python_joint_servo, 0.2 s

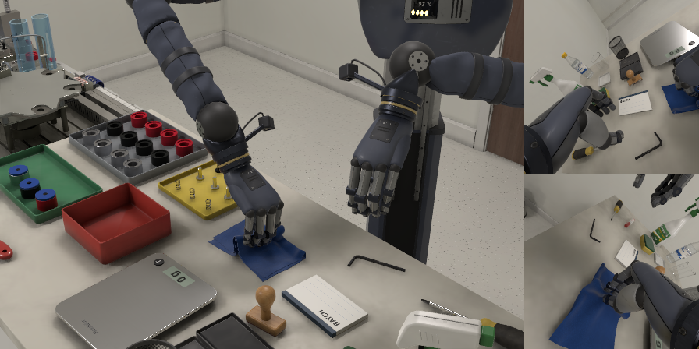R joints 62 80 -101 113 76 -21 -14, 409 -315 31, 1 -2 -100, 69 72 0, 0, tips 16 38 125, 23 52 126, 4 49 126, -13 47 121, -27 49 109. L joints 66 4 -79 97 -145 82 -121, 488 -140 168, 0 0 -100, -88 47 0, 42, tips 15 -18 124, 21 -75 126, 4 -75 125, -13 -76 122, -27 -78 109. Torso joints 840. Camera 1474 -232 788, -86 -7 -51, -7 100 -1
right.servo_j([1.081, 1.399, -1.761, 1.970, 1.329, -0.359, -0.238])
right.gripper.move(0.000)
right.move_thumb(0.016, 0.038, 0.125)
right.move_index(0.023, 0.052, 0.126)
right.move_middle(0.004, 0.049, 0.126)
right.move_ring(-0.013, 0.047, 0.121)
right.move_little(-0.027, 0.049, 0.109)
left.servo_j([1.154, 0.068, -1.378, 1.689, -2.532, 1.429, -2.109])
left.gripper.move(0.042)
left.move_thumb(0.015, -0.018, 0.124)
left.move_index(0.021, -0.075, 0.126)
left.move_middle(0.004, -0.075, 0.125)
left.move_ring(-0.013, -0.076, 0.122)
left.move_little(-0.027, -0.078, 0.109)
torso.move(0.840)

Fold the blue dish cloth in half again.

right.servo_j([1.113, 1.471, -1.726, 2.034, 1.435, -0.378, -0.324])
right.move_thumb(0.017, 0.060, 0.116)
right.move_index(0.020, 0.040, 0.121)
right.move_middle(0.005, 0.043, 0.123)
right.move_ring(-0.013, 0.048, 0.121)
right.move_little(-0.028, 0.049, 0.109)
left.servo_j([1.154, 0.067, -1.378, 1.689, -2.533, 1.429, -2.109])
left.gripper.move(0.043)
left.move_middle(0.004, -0.075, 0.126)
left.move_ring(-0.014, -0.075, 0.122)
